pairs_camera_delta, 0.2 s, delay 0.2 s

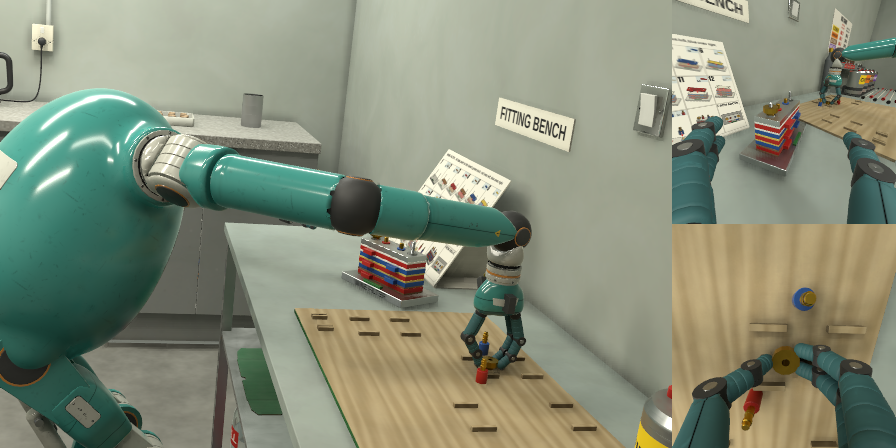R 273 239 1482, -10 96 24, 95 3 30, 22, tips 0 -20 145, 12 19 146, -12 19 146. L -16 -9 1931, 83 30 -47, -53 15 -83, 126, tips 0 75 145, 12 -74 147, -12 -74 147. Base. Camera 583, 11 -97 -24

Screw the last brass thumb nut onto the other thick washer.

R: position x=+0 y=-6 z=-1 grip=-15 thumb thumb_x=+0 thumb_y=+8 thumb_z=-3 index index_x=+0 index_y=-7 index_z=-2 middle middle_x=+0 middle_y=-7 middle_z=-2 | base forward=+0 left=+0 turn_left=+0.0
